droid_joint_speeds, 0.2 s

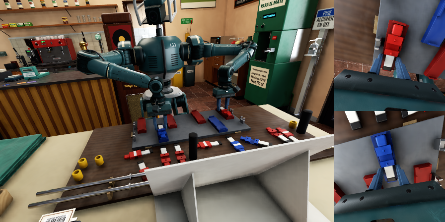R joints 95 26 -113 105 -91 69 78, 415 -82 55, 1 0 -100, 0 -100 0, 36. L joints 84 76 -104 132 -104 76 58, 314 291 55, 0 0 -100, 1 -100 0, 36. Torso joints 379. Base. Camera 1054 -136 438, -90 13 -43, 17 98 -7

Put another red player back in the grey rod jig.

[0.13, 0.02, 0.12, -0.09, 0.20, 0.15, -0.17, 0.68, 0.18, 0.06, 0.18, 0.04, 0.27, 0.23, -0.09, 0.68, 0.000, 0.000, 0.000, 0.00]
